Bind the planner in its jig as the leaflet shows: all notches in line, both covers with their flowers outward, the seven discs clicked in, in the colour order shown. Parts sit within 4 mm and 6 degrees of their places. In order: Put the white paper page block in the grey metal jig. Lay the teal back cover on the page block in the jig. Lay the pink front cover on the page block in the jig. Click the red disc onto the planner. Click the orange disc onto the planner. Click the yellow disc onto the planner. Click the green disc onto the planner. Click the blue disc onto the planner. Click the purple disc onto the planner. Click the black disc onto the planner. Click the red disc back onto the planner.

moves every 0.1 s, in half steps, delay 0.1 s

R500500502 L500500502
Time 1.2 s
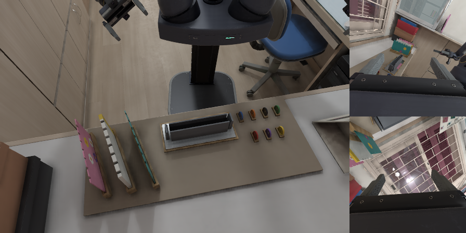C559 R460604397555507417578460549110e431522451 L599587376411507455455469584110e628517439

L513498515
L534498534
L551500549
L560502556
L554500550
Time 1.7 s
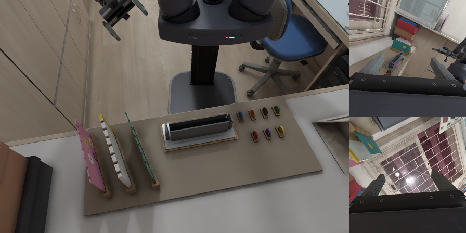C559 R460604398555507417578460549110e431522451 L607587384411508455455469584110e628517441

L541500539
L522500525
L507498510
L502498502
hold
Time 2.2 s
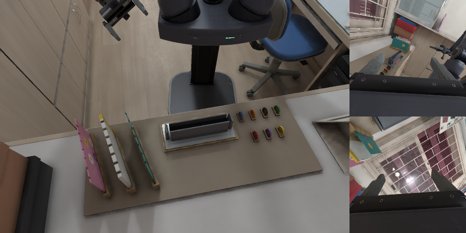C559 R460604398555507417578460549110e431522451 L614587391411507455455469584110e630518442

hold
R500500500500498502500
R502502500498492506500
R508508499495482516500
R510516499490470527500
R510524497487458537500
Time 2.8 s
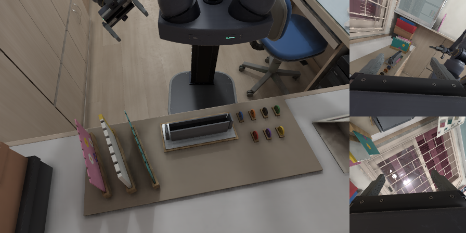C559 R461605397560509421577466554110e432522450 L614587391411507455455469584110e630518442

R506532496481448547500e500502472
R499538490476438558500e504502466
R489544483468430566500e506502464
R474544470461424573500e509502461
R458540449455420577500e513500459
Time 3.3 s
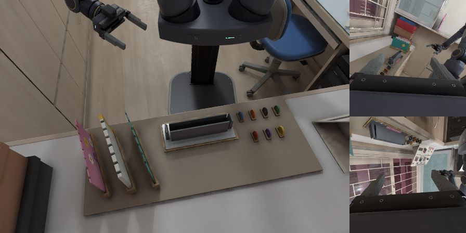C559 R461614395583532455543512589110e432523443 L614587391411508455455469584110e630518442

R443532424449414582500e517500457
R437520398445414578500e517502451
R439510376443416572500e514510443
R450506363442420562500e514516435
R466500354444422556500e515522431
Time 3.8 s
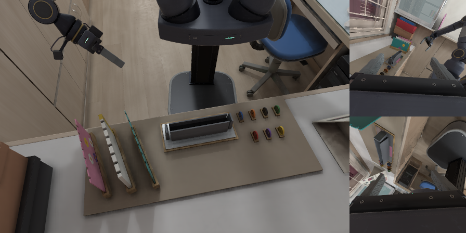C559 R447622372564577490448552568110e435524430 L614587391411508455455469584110e630518442

R480488351448426554500e521522432
R492476352451430549500e528520436
R504468359455436545500
R514464377463446541500
R519462392466454536500
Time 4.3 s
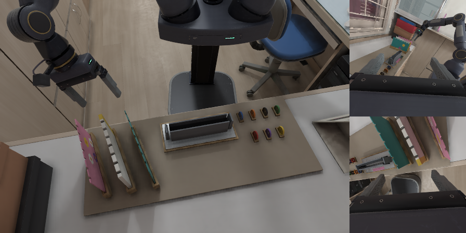C559 R442618332530593482405529493110e441530412 L614587391411508455455469584110e630518442

R520464412472464528500
R516472441481474519500
R511482463487484513500
R505490482492492507500
hold
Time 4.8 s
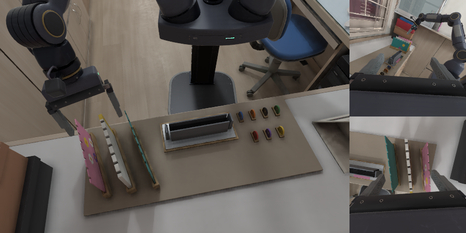C559 R446610310515593468409501459110e447533404 L614587391411507455455469584110e630518442

R500500502
hold
hold
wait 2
R498498504
hold
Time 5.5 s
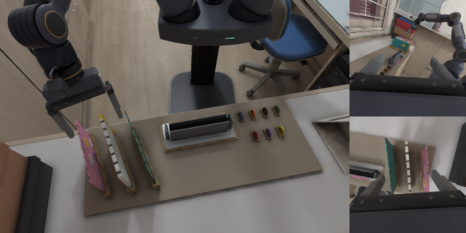C559 R447610309515593467409500458110e447533404 L614587391411507455455469584110e630518442

R498498504
hold
hold
R500530502500500500460
R500566502500500500460
R500590502502500502460
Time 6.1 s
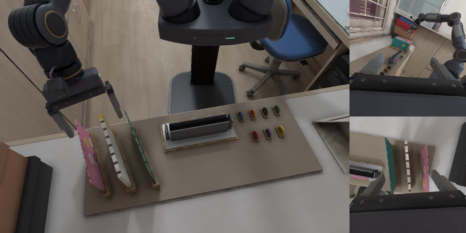C559 R446612310515593467409500458110e447533403 L614587391411507456455469584110e630518442

R498590502
R498578502500500500460
R498558502498500500460
R500546502498500500467
R500538502
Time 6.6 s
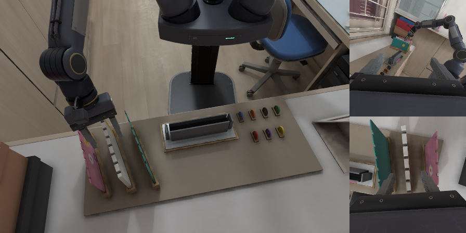C559 R446633310515594468409500458055e445541398 L614587391411508456455469584110e630518442

R500522502
hold
hold
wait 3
R500498500
hold
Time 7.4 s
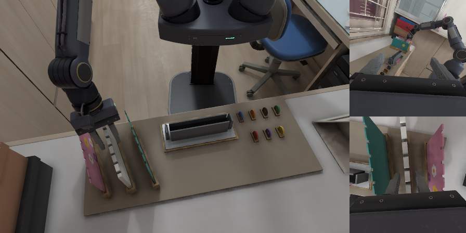C559 R446639310514593467409499458036e444543396 L614587391411507455455469584110e630518442

hold
hold
R500498502500500500464
hold
hold
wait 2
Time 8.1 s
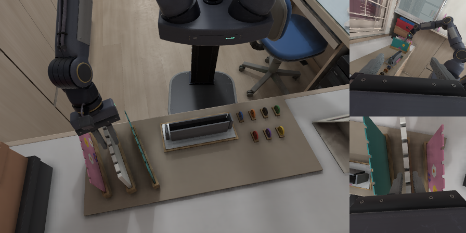C559 R446638310514593467409499458016e444544396 L614587391411507455455469584110e630518442

hold
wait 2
R498486502
R498464502
R500438500
R500414500
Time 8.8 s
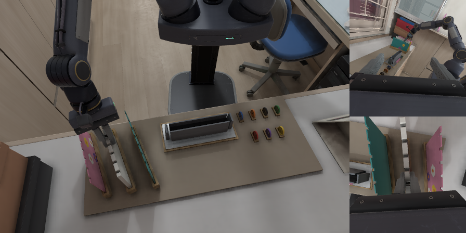C559 R446636310515594468409500458010e444542397 L614587391411508456455469584110e630518442

R500404502
R500396504
R500394504
R500398502
R500410500
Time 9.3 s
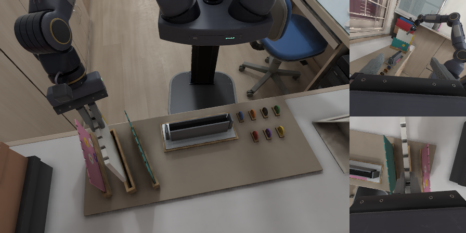C559 R446610310514594468409499458010e447533404 L614587391411507455455469584110e630518442

R500430500
R500458502
R500482502
hold
hold
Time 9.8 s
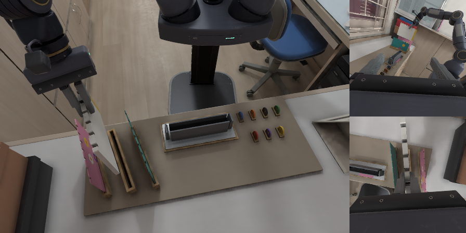C559 R447595310514594468409499458010e449530406 L614587391411507456455469584110e630518442

hold
hold
R521496509500488500500
R545496517500476500500
R562494522500470500500
R570494523500466500500
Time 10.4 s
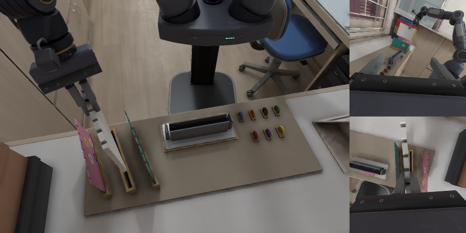C559 R451595311517594469413500451010e450529406 L614587391411508456455469584110e630518442

R572496523500462500500
R572496525500462500500
R570496525500462500500
R570496525500462500500
R566500526500464502500
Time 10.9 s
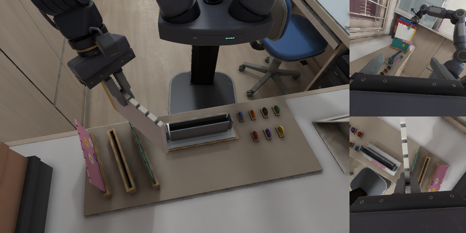C559 R470595317526594477435499424010e452527408 L614587391411507456455469584110e630518442

R564506526500464502500
R564510528502462500500
R562514528502464500500
R558520526500464500500
R558526526500464500500
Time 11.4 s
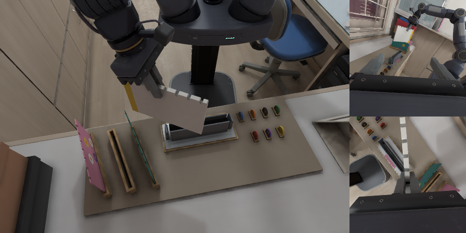C559 R488597323531594488464500407010e454527406 L614587391411507455455469584110e630518442

R556530528500464500500
R556534528500462500500
R550536527500462500500
R548538527500464500500
R542540525500470500500
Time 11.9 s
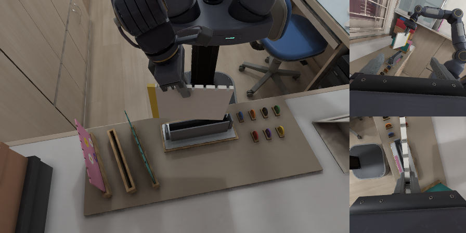C559 R503606330533594499499500400010e457530401 L614587391411507455455469584110e630518442

R538544521502476500500
R525542512500486500500
R513536507
R502520504
hold
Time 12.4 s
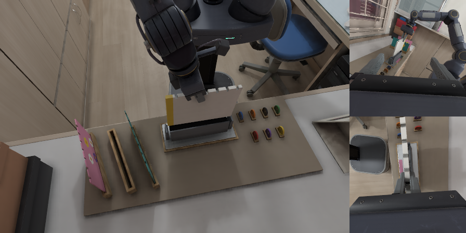C559 R512618334532595505517500401010e459534396 L614587391411507455455469584110e630518442

R498498502
hold
hold
R500502500
R500508500
R500516500
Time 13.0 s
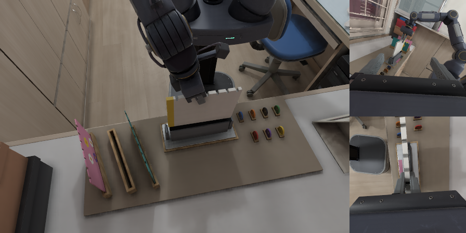C559 R512620334532595505517500401010e459534395 L614587391411507455455469584110e630518442

R498520502
R498524504
R498524504
R500514502
hold
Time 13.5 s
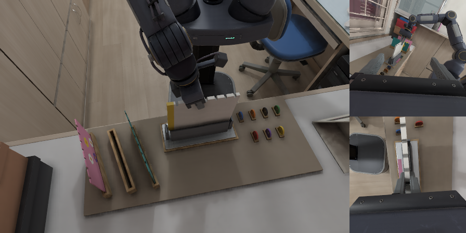C559 R512626334531595505517500401010e459537393 L614587391411507456455469584110e630518442

hold
R496516502502500494500
R492536501501500490500
R494544500
R498536502
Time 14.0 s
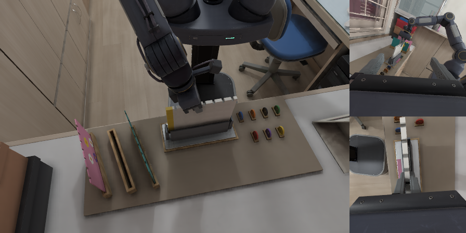C559 R511632334535593506517500401010e458540392 L614587391411507455455469584110e630518442

R500524504
R500514504500500498500
R500506502
hold
hold
R500504504500500500520
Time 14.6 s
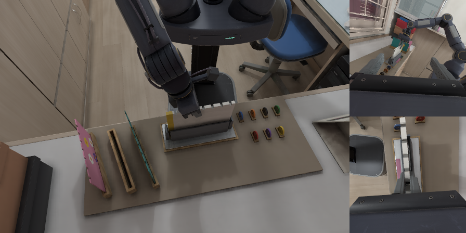C559 R511636334535593506517500401010e457543390 L614587391411507455455469584110e630518442

hold
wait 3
R498500502
hold
hold
hold
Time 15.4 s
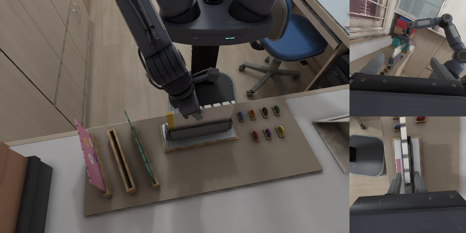C559 R511637334535593506517500401030e457543390 L614587391411507455455469584110e630518442

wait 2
R496498502
hold
R498500502
hold
R500496502500502500500
R500478500500512500500
R498460500500524500500
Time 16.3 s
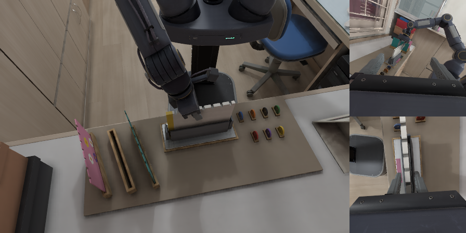C559 R511637334535593506516500401030e457543390 L614587391411507455455469584110e630518442

R496448498498534500500
R492446495498538500500
R479456487500538500500
R465474480500538500500
R452488475500538500500
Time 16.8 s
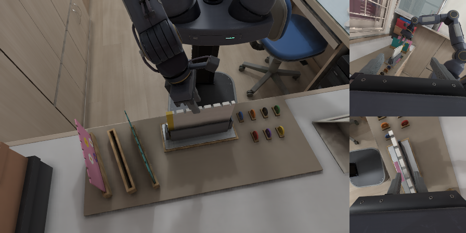C559 R509625332535593495487499401030e457533397 L614587391411507456456469584110e630518442

R444496472500538500500
R442498470500538500500
R438500470500540500500
R440500472500538500500
R442498470500538500500
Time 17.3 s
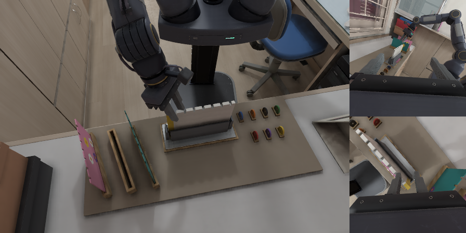C559 R494624324531593483452500412030e455531400 L614587391411507456455469584110e630518442

R442498470498540500500
R442500470498540500500
R440498470500538500500
R440498472500538500500
R442500474500538502500
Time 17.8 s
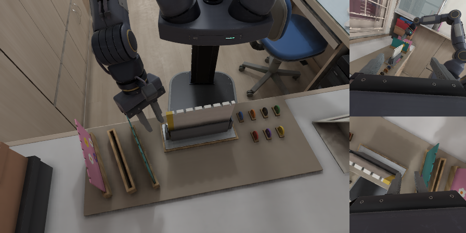C559 R479624316523593473424500435030e455532400 L614587391411507455455469584110e630518442

R450504475500536502500
R461510481500526500500
R473516488498514500500
R486512497498506500500
hold
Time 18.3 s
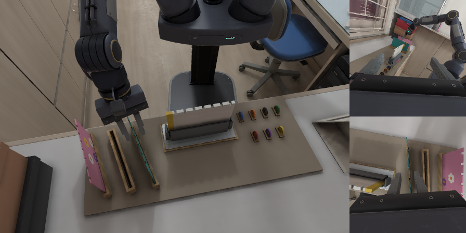C559 R467626310515593468409500458030e456534398 L614587391411507455455469584110e630518442

R498498502
hold
R500502502
R500514502
R500528502502498500500
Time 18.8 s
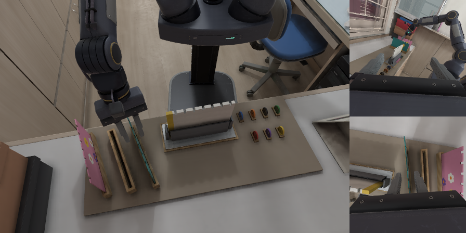C559 R466627310514593467409499459030e456534398 L614587391411507455455469584110e630518442

R500534502
R500526502
R498514502
hold
hold
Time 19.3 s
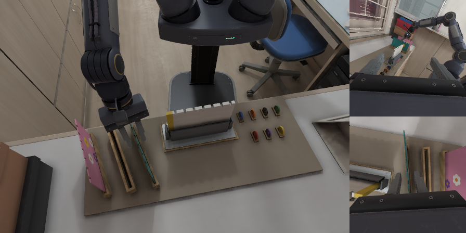C559 R466634310515594468409500458030e455537395 L614587391411507456455469584110e630518442

hold
R500498502
hold
R502498502
hold
hold
hold
R498498502500500500470
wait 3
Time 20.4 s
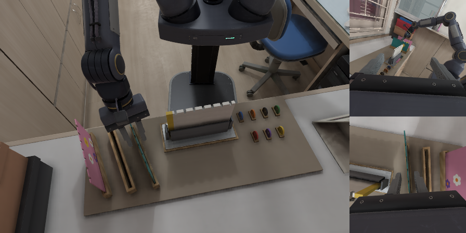C559 R467634310515594468409500458030e455537395 L614587391411507455455469584110e630518442

hold
hold
hold
hold
R500488502
R500470502
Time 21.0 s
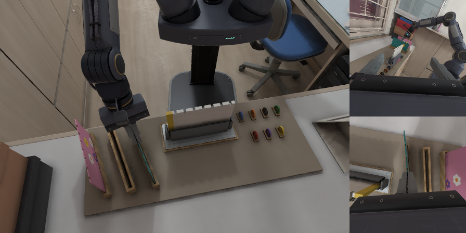C559 R467634310515594468409500458002e455537395 L614587391411507455455469584110e630518442

R500452502
R500442502
R500444502
R500450502
R500468502
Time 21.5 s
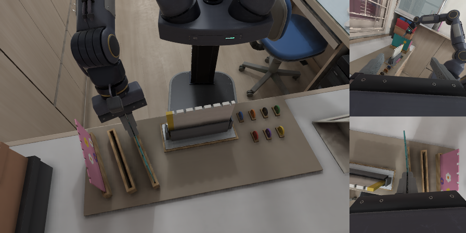C559 R467621310515594468409500458002e456532399 L614587391411507456455469584110e630518442

hold
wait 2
R498498502
hold
R496498502
hold
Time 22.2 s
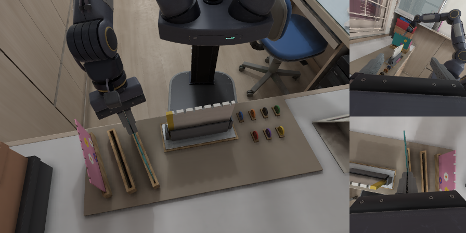C559 R467618310515594468409500458002e456531400 L614587391411507456455469584110e630518442

hold
hold
R503496488500512500500
R508492473500524500500
R514490467500532502500
R516488465500536500500
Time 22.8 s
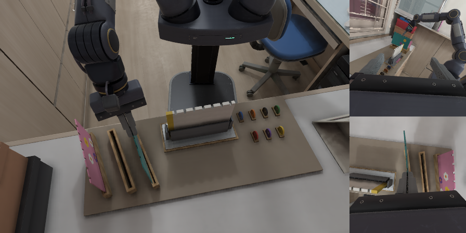C559 R467618307512594467406500466002e459532398 L614587391411507455455469584110e630518442

R518488469500538500500
R518488475498536500500
R519488479498536500500
R521490485500536500500
R524490492500538500500
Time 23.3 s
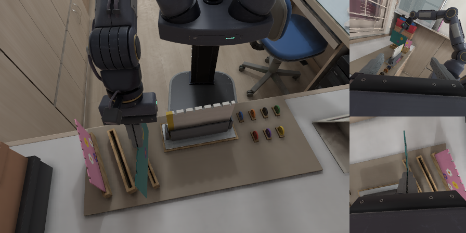C559 R472615298500594465400500499002e471533393 L614587391411507455455469584110e630518442

R526492496500538500500
R526492502500536500500
R529492508500536500500
R531492514500538500500
R533494518500538500500
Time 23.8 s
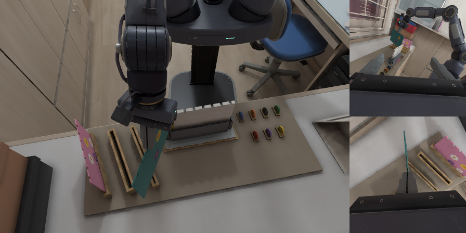C559 R479613297488594468406500533002e483534391 L614587391411507455455469584110e630518442

R536494524500536500500
R536494528500536498500
R536494530502538498500
R536496530502538500500
R536494530500538500500
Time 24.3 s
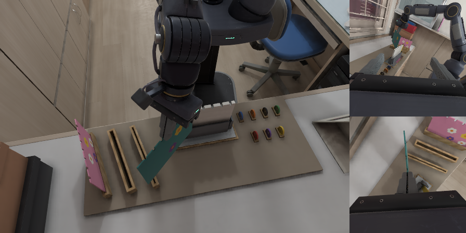C559 R489612303479594474423500564002e495533393 L614587391411507455455469584110e630518442

R536494532500538500500
R536494534500536500500
R536496532500536500500
R538496531500538500500
R538496531502538500500
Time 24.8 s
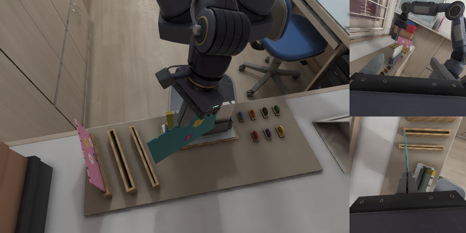C559 R500611311471594483450500586002e506533396 L615587391411507455456469584110e630518442

R532496532502536498500
R529498538500534498500
R526506552500528500500
R522514565500518500500
R510518559500508500500
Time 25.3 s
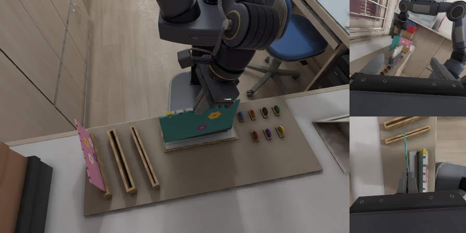C559 R509611321467594494480499598002e514533399 L614587391411507456456469584110e630518442

R499516548
R494510526
R497502510
hold
hold
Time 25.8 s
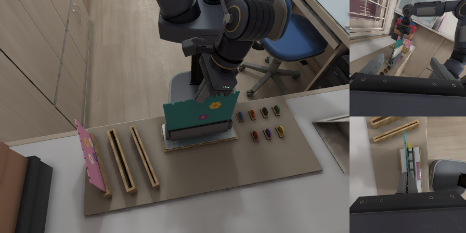C559 R510615331467594495483499599002e515529405 L614587391411507456456469584110e630518442

R498504504
R499510508
R498516506
R498518504
R498524502
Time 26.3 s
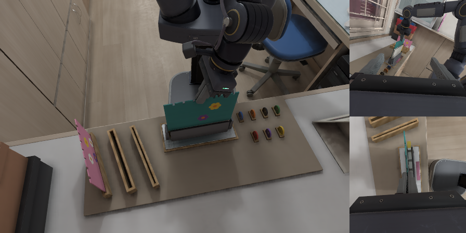C559 R510618332467594495483499599002e516529405 L615587391411507455456469584110e630518442

R498528502
R498534502498502502500
R502536502498502504500
R502532504
R500524502
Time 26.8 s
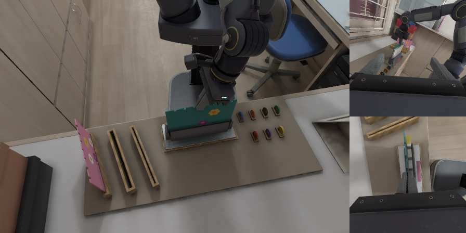C559 R511626332466594495484499599002e518532403 L615587391411507455455469584110e630518442

R498512502
R498504502
hold
hold
R498498502500500500528
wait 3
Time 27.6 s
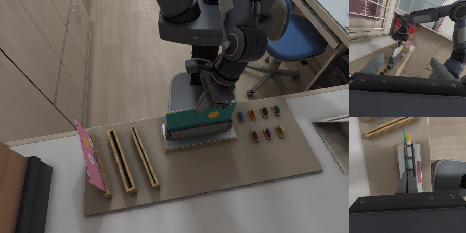C559 R511629332465594495483499599002e519534402 L615587391411507455456469584110e630518442

hold
hold
hold
hold
hold
hold
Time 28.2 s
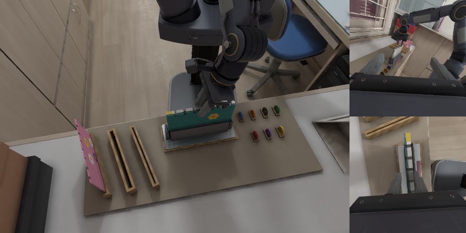C559 R511629332465594495484499599030e519534402 L615587391411507455456469584110e630518442

R494484500500488500500
R486470497500476500500
R469470492498468500500
R453480487498464500500
R441490482500462500500
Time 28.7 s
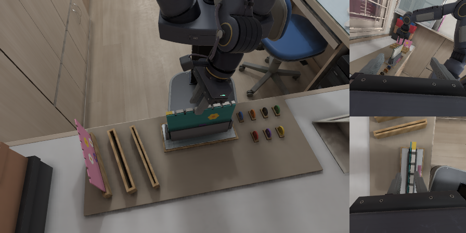C559 R507624330467594488466500594030e516530404 L615587391411507456456469584110e630518442

R436496480500462500500
R435498482500464500500
R435498482498462500500
R433498483498462500500
R433500483500462500500
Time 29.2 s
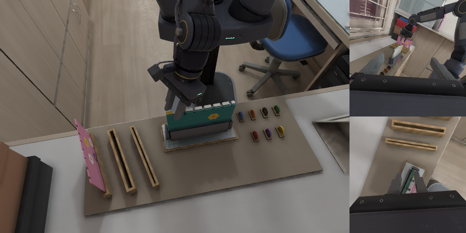C559 R490623325473593477435500576030e502524403 L615587391411507456456469584110e630518442

R435500482500462500500
R437500482498462500500
R437498482498464500500
R435498482500464500500
R437498482500462500500
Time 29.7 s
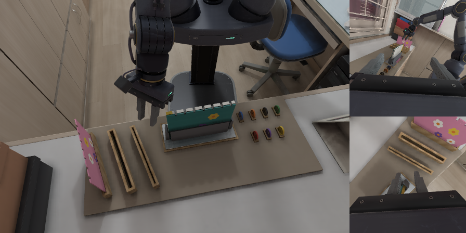C559 R473624319482593468413500549030e483523402 L615587391411507456456469584110e630518442

R437498482498462500500
R437498484498462500500
R435498484498462500500
R435500482500462500500
R437498482500462500500
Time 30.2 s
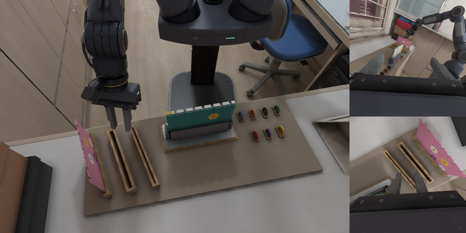C559 R455623314494593464401500515030e463526402 L614587391411507456456469584110e630518442

R437498484500462500500
R439498484498462498500
R439498484498462500500
R439498484498462500500
R443500486500462500500
